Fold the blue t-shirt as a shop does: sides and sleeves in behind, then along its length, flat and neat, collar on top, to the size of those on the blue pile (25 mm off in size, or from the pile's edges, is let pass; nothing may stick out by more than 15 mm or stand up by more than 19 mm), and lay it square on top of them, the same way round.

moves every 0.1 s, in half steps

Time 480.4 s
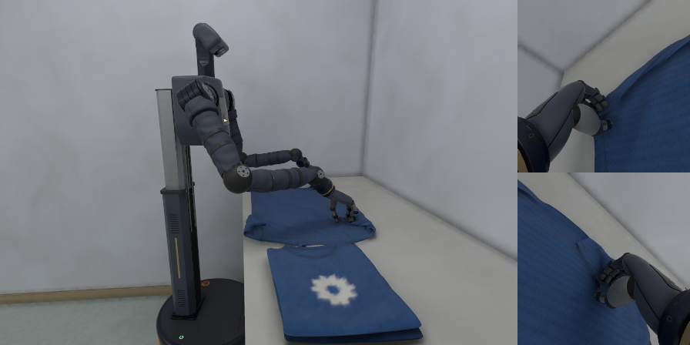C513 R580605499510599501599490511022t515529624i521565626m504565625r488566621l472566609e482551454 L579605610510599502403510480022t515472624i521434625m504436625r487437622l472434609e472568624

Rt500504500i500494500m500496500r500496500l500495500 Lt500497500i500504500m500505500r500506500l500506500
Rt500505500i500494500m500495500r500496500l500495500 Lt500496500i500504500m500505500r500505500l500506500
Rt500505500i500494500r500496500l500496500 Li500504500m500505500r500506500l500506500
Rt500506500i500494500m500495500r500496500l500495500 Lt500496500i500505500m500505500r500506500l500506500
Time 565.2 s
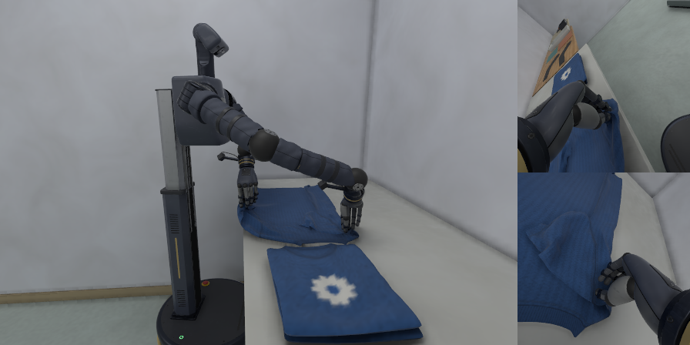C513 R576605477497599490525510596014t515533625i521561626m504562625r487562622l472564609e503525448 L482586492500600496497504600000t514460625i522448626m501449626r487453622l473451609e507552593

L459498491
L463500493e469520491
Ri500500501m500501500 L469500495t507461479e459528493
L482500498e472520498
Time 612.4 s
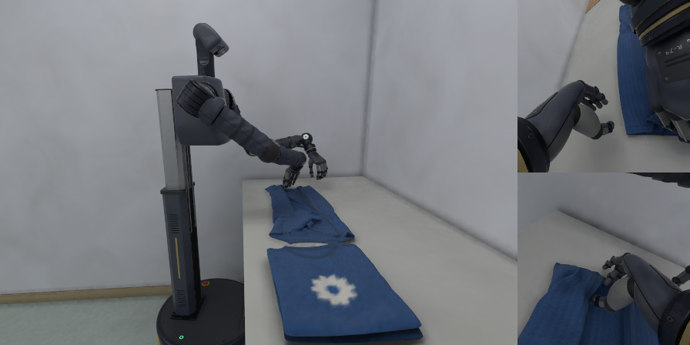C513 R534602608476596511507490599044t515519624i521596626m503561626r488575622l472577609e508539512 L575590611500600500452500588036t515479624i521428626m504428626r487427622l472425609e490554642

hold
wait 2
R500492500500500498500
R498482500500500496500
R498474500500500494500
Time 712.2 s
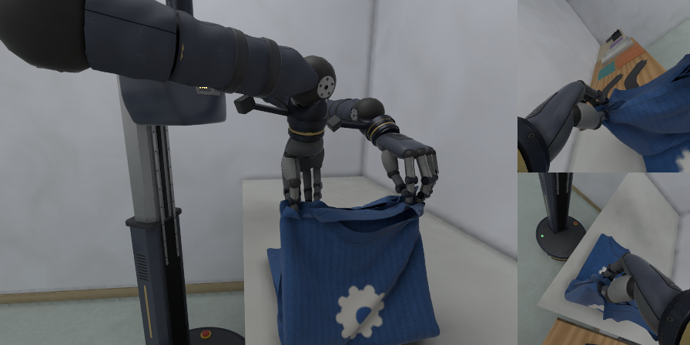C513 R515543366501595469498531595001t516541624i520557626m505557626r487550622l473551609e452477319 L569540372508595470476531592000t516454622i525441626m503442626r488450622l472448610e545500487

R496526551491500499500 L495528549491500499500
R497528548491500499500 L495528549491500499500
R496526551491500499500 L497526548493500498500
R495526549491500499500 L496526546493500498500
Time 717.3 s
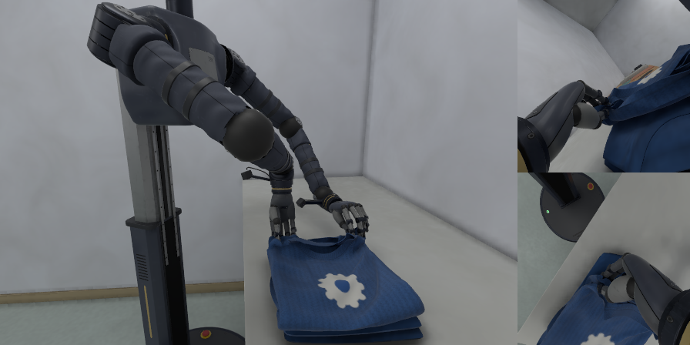C513 R511588422501565424498576565001t516540624i520556626m504556625r487550622l473551609e494510372 L566588428519565426484576563000t516453621i525441627m503442627r488450622l472448610e531517525

hold
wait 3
R499502503497500499500 L501502502497500499500
R499504503494500500500 L500504504495500498500
R498506505491500499500 L498508505495500498500
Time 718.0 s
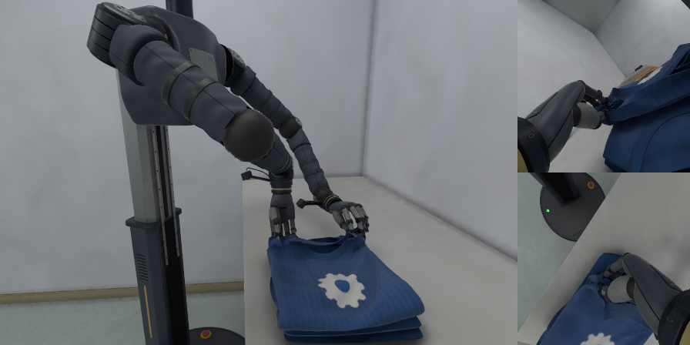C513 R511589422502563423498577563001t516540624i520556626m504556625r487550622l473551609e495510373 L566588428519564425484577562000t516453621i525441627m503442627r488450622l472448610e530518524

R498508507491500499500 L498510507493500498500
R499510509491500499500 L501510508493500498500
R498510507491500499500 L501510508493500498500
R497508508491500499500 L500510506493500498500
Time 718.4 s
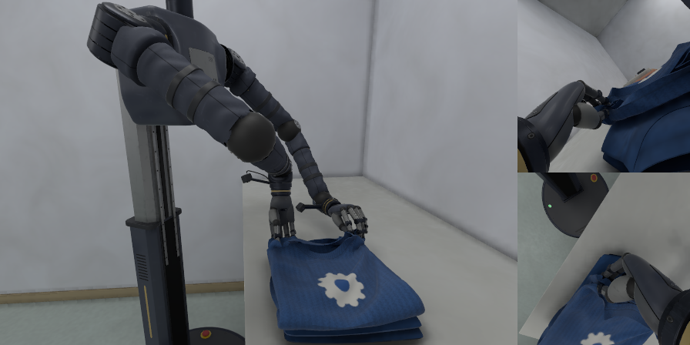C513 R511590423502558419499581558001t516540624i520556626m504555625r487550622l473551609e495511378 L566590430520560422486580558000t516453621i525440627m503442627r488450622l472448610e529520522

R498508507491500499500 L498510507496498500500
R498508507492500501500e493516520 L500510504496498500500
R498506505494500500500e488520513 L500506504495500498500
R499504503 Lt504473484
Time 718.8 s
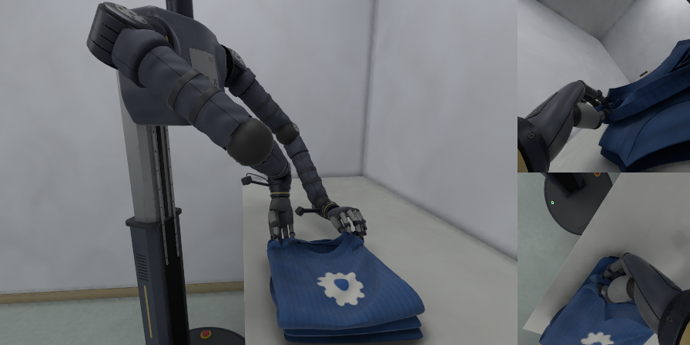C513 R511592424502553415499585553001t516540624i520555626m504555625r487550622l473551609e494514382 L566592431521556420486583554000t516452621i525440627m503442627r488450622l472448610e527523519

L501502502
hold
L500500500
hold
Rt503532483i500481491m500491496r500501500l500501500 Lt504476487i494521491m501513494r500499500l500499500
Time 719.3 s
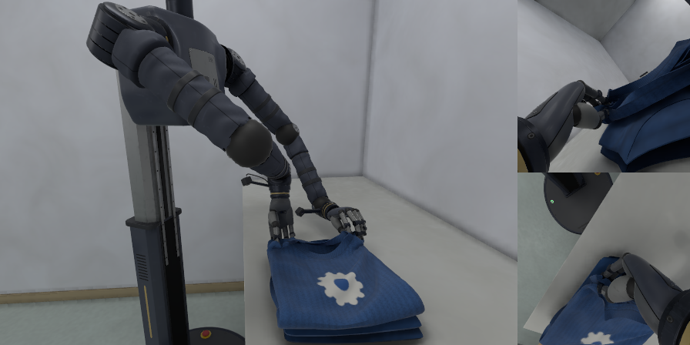C513 R511592424502553415499585553001t516540624i520555626m504555625r487550622l473551609e494515383 L566592431521556420486583554000t516452621i525440627m503442627r488450622l472448610e527523519

Rt501517492i500491496m500498498r500506500l499506500 Lt501492495i496512495m501506496r499494500l500495500
Rt500498499i502504499m500505500r500511500l498511500 Lt501510502i498501498m501498498r500492500l500491500
Rt500491500i504508500m501508500r500513500l500510500 Lt501517503i500497499m502495499r500489500l499490500
Rt499490501i502508500m500507500r500508500l500507500 Lt500517503i498497499m501495499r500491500l499491500
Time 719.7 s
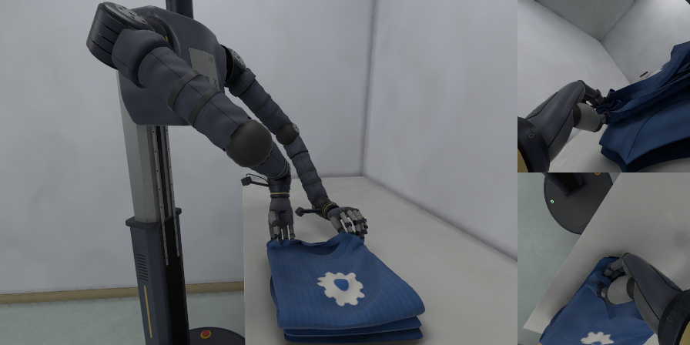C513 R511592424502553415499585553009t515537623i520560625m504561625r487560622l472561609e494515383 L566592431521556420486583554008t516462623i522439625m504439625r488441622l472440610e527523519

Rt500491501l501505500 Lt499512502l500494500
Rt500497500i501501500m500502500 Lt500503500m500499500r500498500
Ri500499500m500501501 Lt500499500
Rt500501500
Rt500504500r500496500l500496500
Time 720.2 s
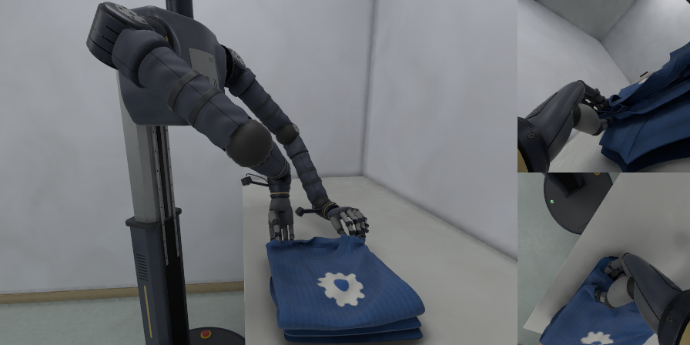C513 R511592424502553415499585553019t515530624i521563625m504563625r487563622l472565609e494515383 L566592431521556420486583554019t515470624i521437625m504436625r487436622l472434610e527523519

Rt501510498i500497499m500499499
Rt501513497i500494499m500497499
Rt501508498i500496499m500498499r500498500l500498500
Rt500501500i500499500m500499500
Rt500497501r500498500l500498500
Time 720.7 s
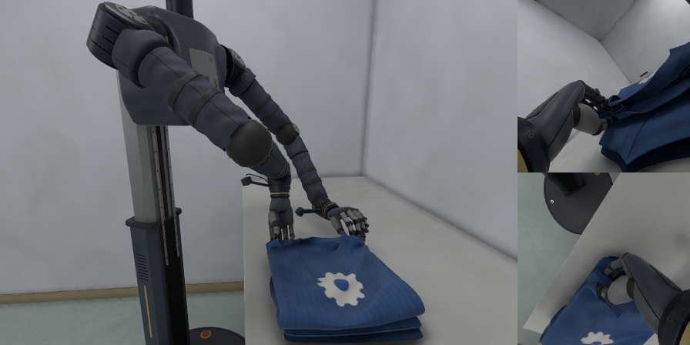C513 R511592424502553415499585553007t516539623i521560624m504561624r487558622l472560609e494515383 L566592431521556420486583554019t515470625i521437625m504436625r487436622l472434610e527523519

Rt500496501i500501500
hold
Rt499497501i500501501m500500501r500499500l500499500
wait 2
Rr500499500l500499500
Rm500499500
hold
R499500503
R500500506504500500500e493508498 L500500504503500501500
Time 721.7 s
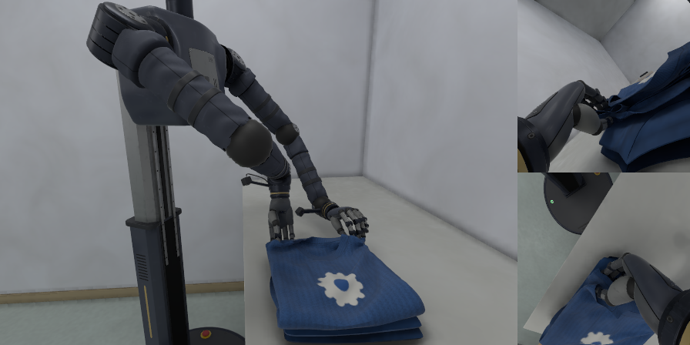C513 R511592425502553415499585553011t515535624i521561625m504561625r487556622l472558609e494515383 L566592431521556420486583554019t515470625i521437625m504436625r487436622l472434610e527523519

R499498509506500500500e487512494 L500500511505500502500
R498498511509500501500r500499500e487514494 L499500515507500502500
R498500516509500501500e490512495 L498500516507500502500
R498500518511500500500 L498500516508500503500
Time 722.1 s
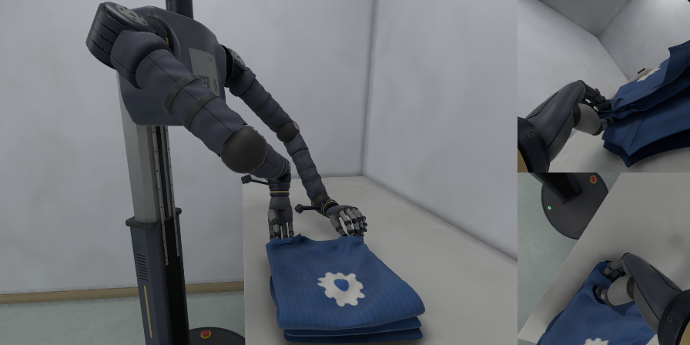C513 R511592427502558419498581558011t515535624i521561625m504561625r487556622l472558609e491517382 L566592434520560423485580558019t515470625i521437625m504436625r487436622l472434610e528521523

R498500518513500499500t500497501i500501500m500502500r500505500l500503500 L499500520510500503500
R498500518513500499500t500495501i500502500m500503500r500508500l500507500 L499500520510500503500
R499500520513500499500t500496500i500502500l500507500 L498500518510500503500
R499500520513500501500 L498500518510500503500
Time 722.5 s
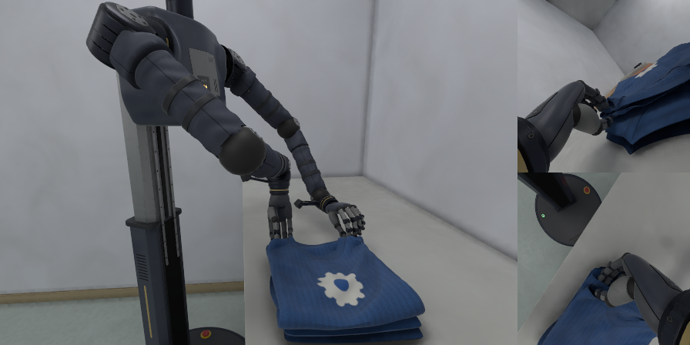C513 R511592432502566425499575566017t515531624i521563625m504563625r487563622l472565609e491518381 L565592438519566428483575564019t515470625i521437625m504436625r487436622l472434610e529518528

R497502520513500501500 L498502518510500503500
R497502520513500499500 L500502517510500503500
R498502518511500500500 L499502515509500501500
R499502515511500500500 L499502515507500502500
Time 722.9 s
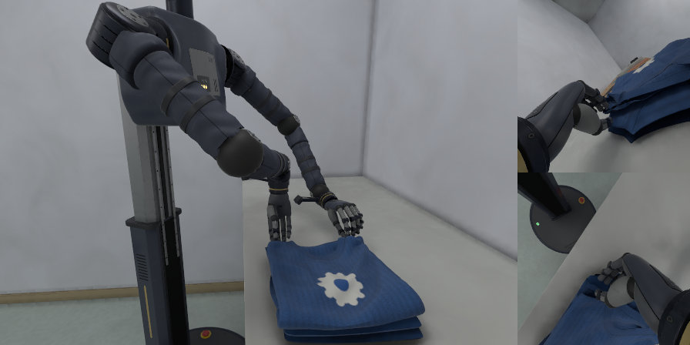C513 R510593437502573431498569573018t515530624i521563625m504563625r487563622l472566609e490519380 L565593442518572432482570569019t515470625i521437625m504436625r487436622l472434610e530515532

R499502513511500500500 L499502513507502502500
R498502511509500501500 L500502511507500502500
R499500509 L498500507505500502500
R500500504503500501500
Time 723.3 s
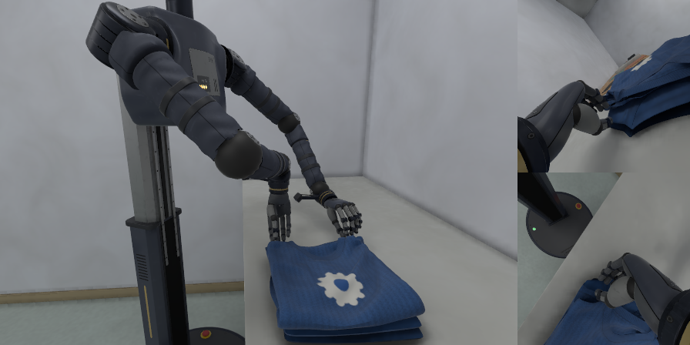C513 R510593439501576435498565576018t515530624i521563625m504563625r487563622l472566609e489520380 L565594444516575435481567572019t515470625i521437625m504436625r487436622l472434610e530513534

L501500502
hold
hold
hold
R500490504504500499500t500502500i500498500m500497500r500498500l500498500 L501494502502500499500t500497500i500502500m500502500r500503500l500503500
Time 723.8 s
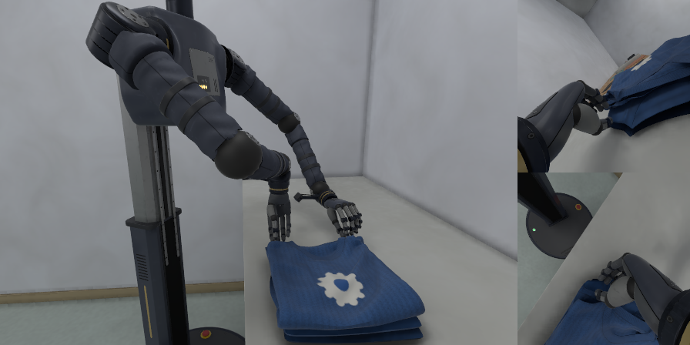C513 R510594439501576436498564576018t515530624i521563625m504563625r487563622l472566609e489520380 L565594444516575435481567572019t515470625i521437625m504436625r487436622l472434610e530513534

R499480509510500498500t500504499i500497499m500499499 L500490506504500500500t500495499m500501500e507484508
R499476509513500499500t501513497i499493498m500496499 L502488510505500502500t501485496i500507498m500504499
R498474505513500501500t500502500i500498500m500499500 L502488510505500502500t500496499i500502500m500501500
R497472503513500501500t501508498i500496499m500497500 L502486510505500502500t501491497i500505499m500503499
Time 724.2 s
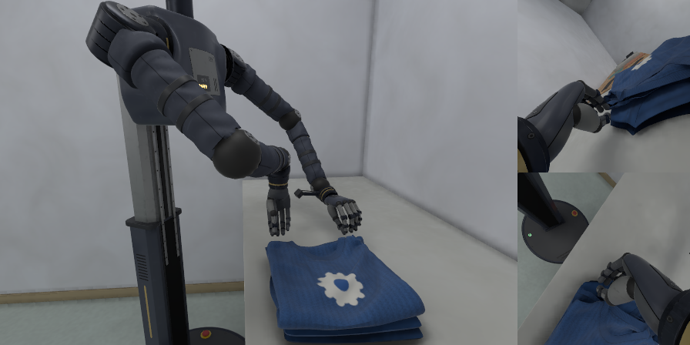C513 R510590441501581441498559581006t515538622i521558624m504560625r487562622l472564609e488519376 L565592446516577438481564574006t516460622i521441624m504439625r487439622l472437610e531509537

R500470500515500501500t500494502i500503501m500501501 L502484510507500502500t499507502i500498501m500500501
R498470494515500501500i500503501 L502484510507500502500
R496470489515500501500 L502484510507500502500
R494468479518500502500 L503484507507500502500
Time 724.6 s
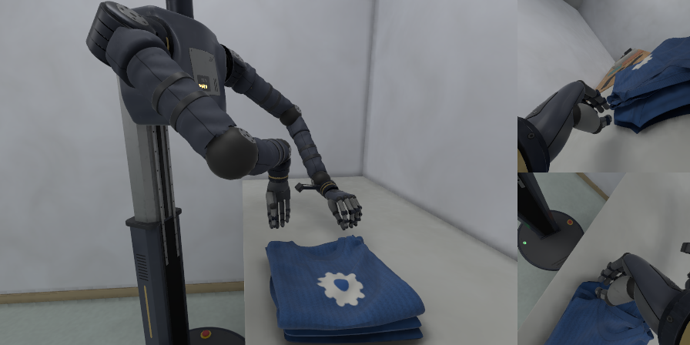C513 R509583441501587451498549587011t515534624i521560625m504561626r487561622l472564609e486517369 L566589448515580441480560577011t515465624i521440625m504439626r487439622l472437610e532505541

R495464464518500502500 L504486505507500502500
R494464446517500500500 L503486503510500503500
R494466436518500502500 L504486500510500503500
R493468426520500501500 L504488500510500503500
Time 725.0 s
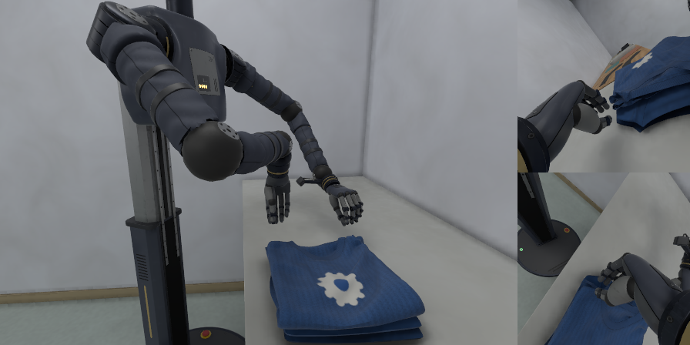C513 R508575431501593464497536593013t515533624i521561625m504561626r487561622l472564609e479514354 L567585450514584447479554581012t515466624i521440625m504439626r487439622l472437610e533501543

R493472421520500501500 L504486500510502503500
R498480422518500502500 L504486500510502503500
R501488425518500502500 L504486500510500503500
R502494428513500501500 L505486502510500503500
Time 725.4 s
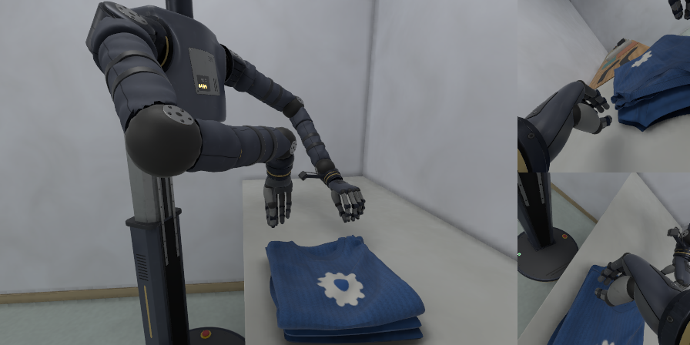C513 R507571415501598478497522598013t515533624i521561625m504561626r487561622l472564609e466507337 L568583450512588454478548585012t515466624i521440625m504439626r487439622l472437610e535497544

R503498430509500501500 L505486502510500503500
R506500431507500502500 L506486500510500503500
R506502431504500500500 L506488498511502502500
R504502432504500500500 L506488498511502502500
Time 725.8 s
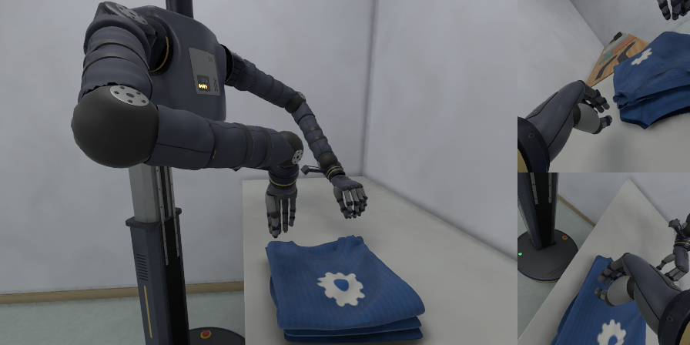C513 R508570400501599484497516599013t515533624i521561625m504561626r487561622l472564609e457502330 L569580450510591460478541589012t515466624i521440625m504439626r487439622l472437610e538492544

R506502431507500502500 L504488499510500503500
R506502433507500502500 L504490500510500503500
R505502434506500500500 L504490500510500503500
R505502436506500500500e476480483 L506490498510500503500
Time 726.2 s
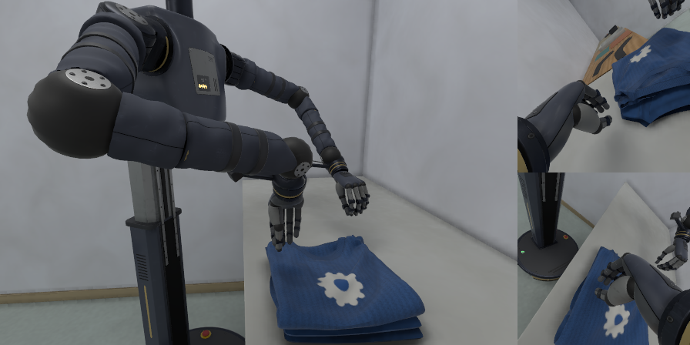C513 R509571386500599489497511599013t515533624i521561625m504561626r487561622l472564609e450499325 L570578451508594467477534591012t515466624i521440625m504439626r487439622l472437610e540487542

R507502435504500500500 L504492499510500503500
R508502437504500500500 L504494500510500503500
R507502440504500500500 L504494500508502503500
R506504442504500500500 L506494500507502502500
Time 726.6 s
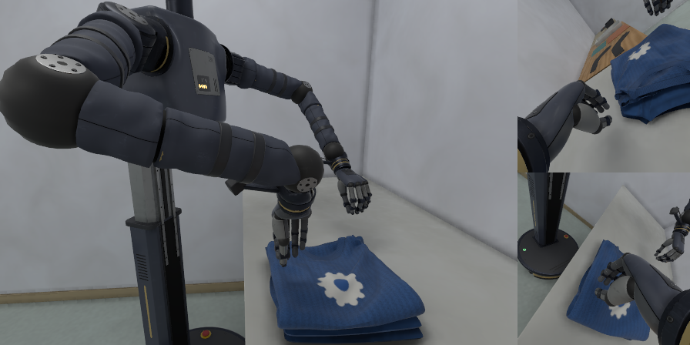C513 R510571372500600493497507600013t515533624i521561625m504561626r487561622l472564609e446496323 L571577451506596474477527594012t515466624i521440625m504439626r487439622l472437610e544482539

R507504446504500500500 L506494498507500502500
R508504450504500500500 L504496499507500502500
R507504452504500500500 L504496500507500502500
R506504455504500500500 L503498501507500502500
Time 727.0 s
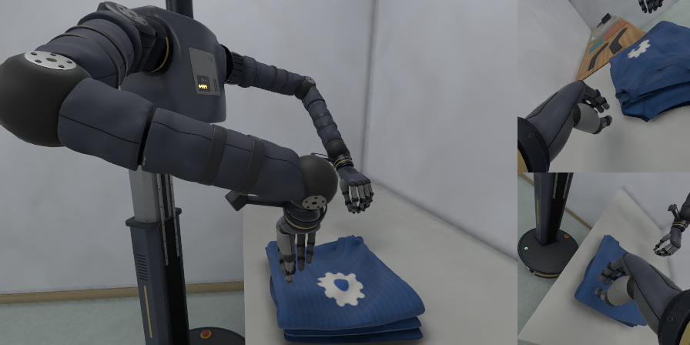C513 R512572362500600497497503600013t515533624i521561625m504561626r487561622l472564609e445495323 L572576451505597478477523595012t515466624i521440625m504439626r487439622l472437610e546478536

R507504457 L502498499507500502500
R506504461503500501500 L504498499505500502500
R507502467 L504498500504500500500
R504500481502500499500
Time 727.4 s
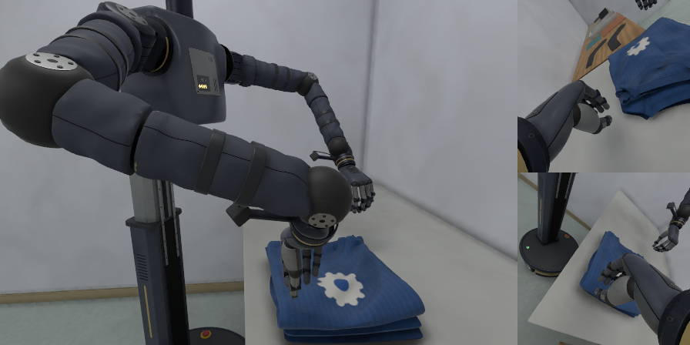C513 R513573353499600500497500600013t515533624i521561625m504561626r487561622l472564609e446496323 L573575451504598482477518596012t515466624i521440625m504439626r487439622l472437610e548475534

R500500496
hold
hold
hold
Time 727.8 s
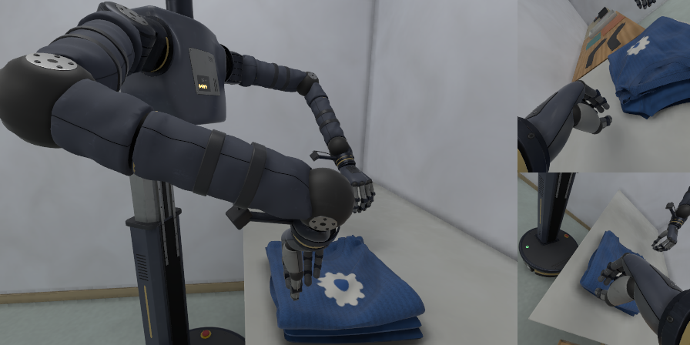C513 R513573352500600500497500600013t515533624i521561625m504561626r487561622l472564609e446496323 L573575451504598483477517596012t515466624i521440625m504439626r487439622l472437610e548475534

hold
L499500498
L499502498
hold
hold
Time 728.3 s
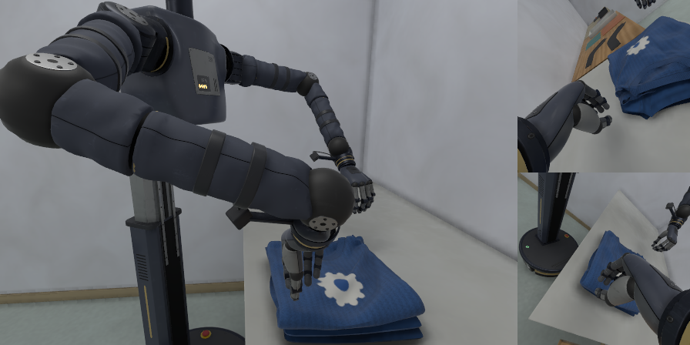C513 R513573352500600500497500600013t515533624i521561625m504561626r487561622l472564609e446496323 L573576451504598483477517596012t515466624i521440625m504439626r487439622l472437610e548475533

hold
R513500506500504500500 L496498491501500502500
R528500511500508500500 L495500482503500501500
R535500514500508500500 L497500475
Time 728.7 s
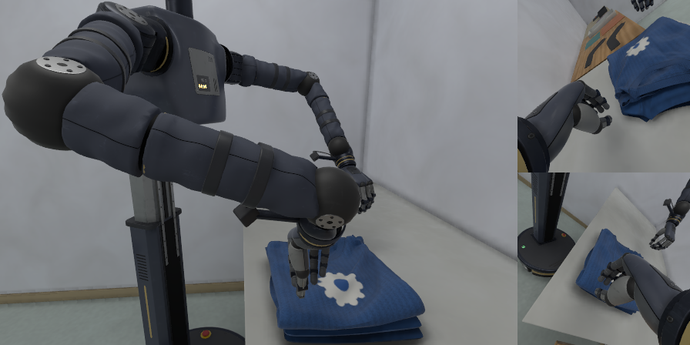C513 R517573353500600500501500600013t515533624i521561625m504561626r487561622l472564609e447496324 L572576448504599484477516596012t515466624i521440625m504439626r487439622l472437610e548475532

R538500515500510500500e529502508 L496502474503500501500
R541502518500510500500 L496502472503500501500
R543502518500512500500 L495500470503500501500
R546502519500512500500 L494502468504500500500
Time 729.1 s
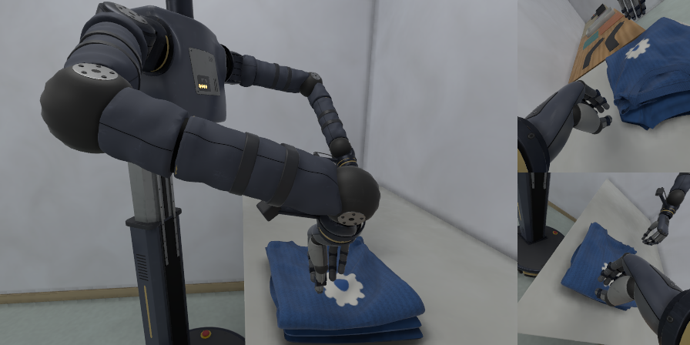C513 R525573357499600500508500600013t515533624i521561625m504561626r487561622l472564609e454498326 L571576443503599486477514596012t515466624i521440625m504439626r487439622l472437610e550476527

R548502518499512498500 L494502468
R548502520501514497500 L494504468503500501500
R549504522502516499500 L494504468504500500500
R549504522500516500500 L494506468504500500500
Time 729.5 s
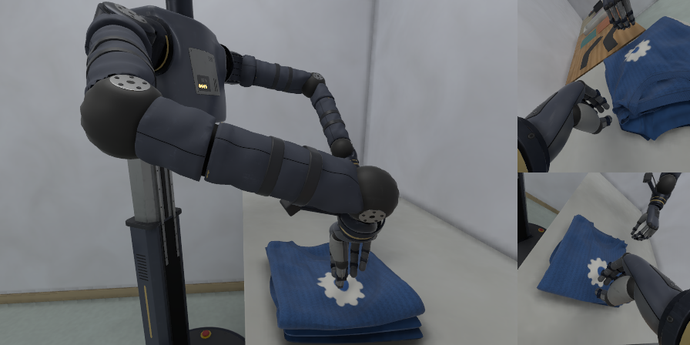C513 R537574361500600501519499598013t515533624i521561625m504561626r487561622l472564609e461500330 L570577435502599489477511597012t515466624i521440625m504439626r487439622l472437610e551477521

R547506521500516500500 L492506469504500500500
R546508519499516498500 L493508471504500500500
R544508519499516498500 L491508471504500500500
R541508518500516500500 L492508473504500500500
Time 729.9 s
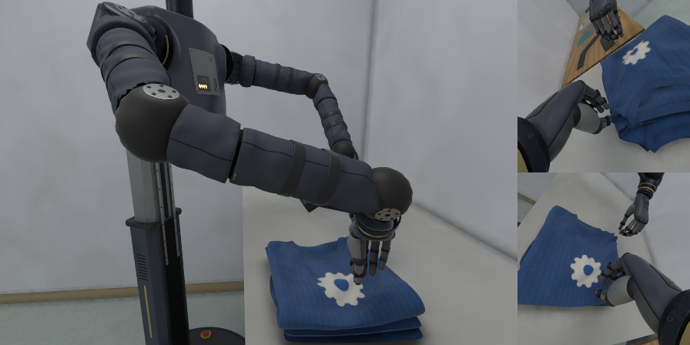C513 R547576366500600501531499595013t515533624i521561625m504561626r487561622l472564609e468502335 L568579429502600493477508597012t515466624i521440625m504439626r487439622l472437610e553479515

R539510517500516500500 L491508478503500501500
R538510515499516498500 L492510479503500501500
R534510515501516497500e523502515 L493512481504500500500
R531510514502514499500 L494514485
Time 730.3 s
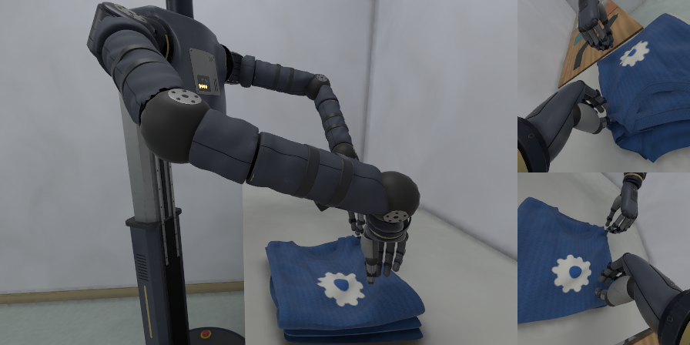C513 R555578369500600502542498591013t515533624i521561625m504561626r487561622l472564609e473504339 L566581424501600495477505597012t515466624i521440625m504439626r487439622l472437610e553480509

R528514513500514500500 L492518486503500501500
R526518511500510500500 L493522488
R521526509500506500500 L493524488
R519530510499506498500 L495526491502500499500
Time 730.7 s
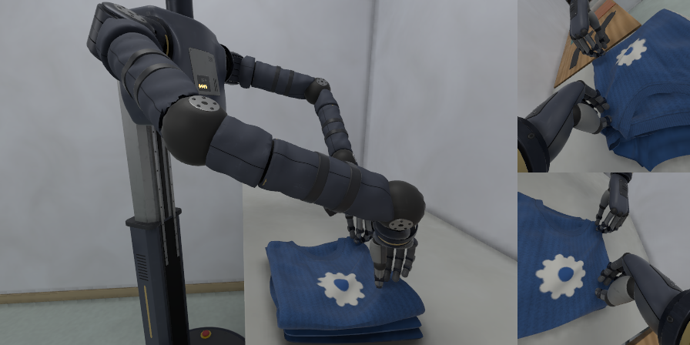C513 R560583371500600502548498588013t515533624i521561625m504561626r487561622l472564609e478505344 L565586422501600496476504597012t515466624i521440625m504439626r487439622l472437610e552484505

R516534509499506498500 L495524493
R513536506 L495524493503500501500
R511536506500504500500 L495524493
R510532505 L496522495
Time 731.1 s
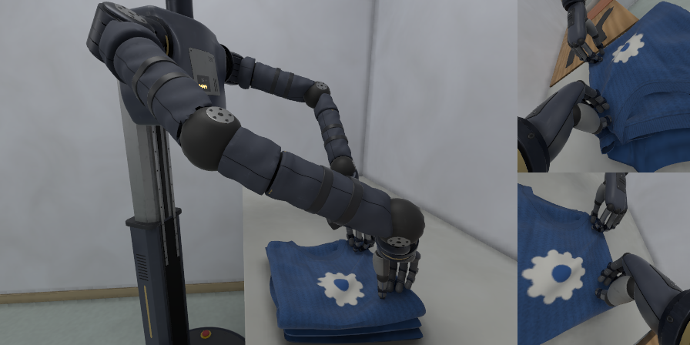C513 R563591373500600502551498586013t515533624i521561625m504561626r487561622l472564609e482509351 L564592420500600498477502597012t515466624i521440625m504439626r487439622l472437610e551487501

R508526503500504500500 L496518500
R506514504 L500508500
R501506502t499500500
Lt501501500
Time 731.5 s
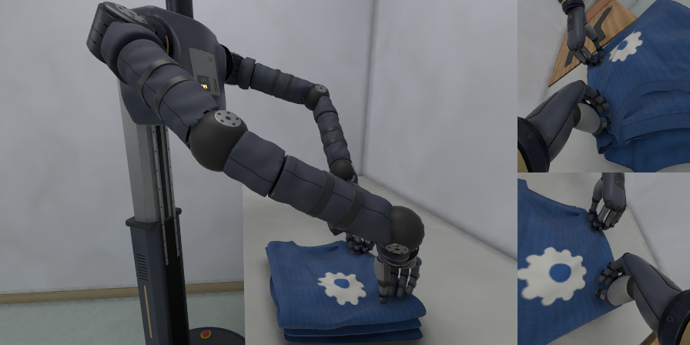C513 R564593373501600502552498585013t516533624i521561625m504561625r487561622l472564609e484510355 L564593420500600498477502597012t515466624i521440625m504439626r487439622l472437610e551489501

Rr500501500
L500502500
Rr501501499
hold
R500500500t499499500 Lm500500499
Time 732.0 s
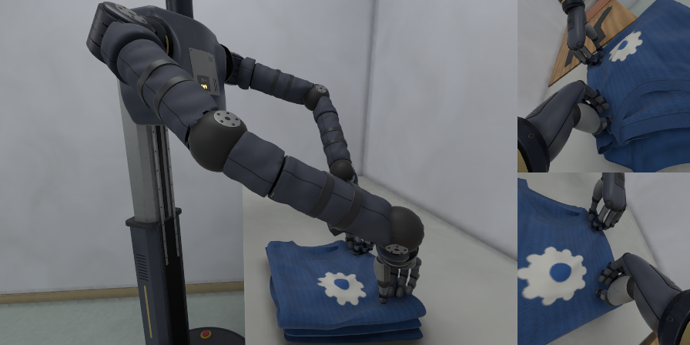C513 R564593373501600502552498585013t515533624i521561625m504561625r488561621l472564609e484510355 L564593420500600498476502597013t515467624i521440625m504439625r487439622l472437610e551490501

hold
R500502500r500500501 L500502500
R500506500m500500499r499500501 L500506500t500501501
R500510500 L500510500
R500512500 L500510500
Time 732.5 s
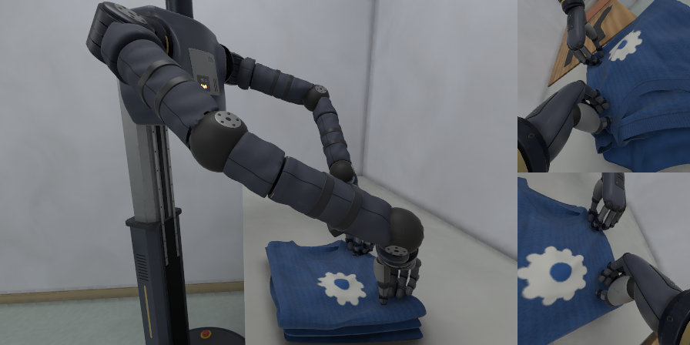C513 R564594373501600502552498585013t515533624i521561625m504561625r488561621l472564609e484511356 L564594420500600498476502597013t515467625i521440625m504439625r487439622l472437610e550490500

R500510500 L500510500m500500501
R500508500m500501501 Li501499500
Lr500499500
Rr500502501
hold
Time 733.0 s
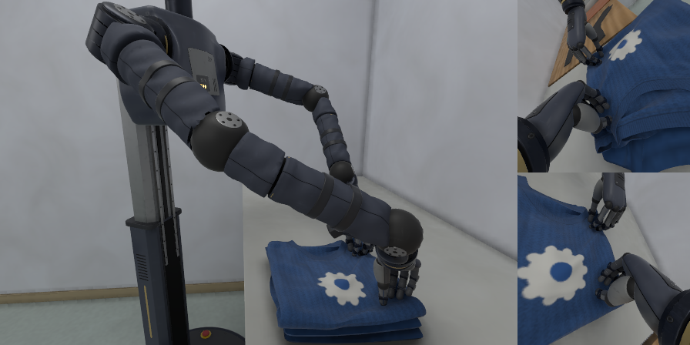C513 R564594373501600502553498585013t515533624i521560625m504561625r487561621l472564609e485511356 L564594420500600498476502597013t515467625i521440625m504440625r487439622l472437610e550491500

R499506498m500501501 Lt500501500i500499501
R500502496
R502502493m500501501 L500506500
R501502491 Lt500502500m500499500
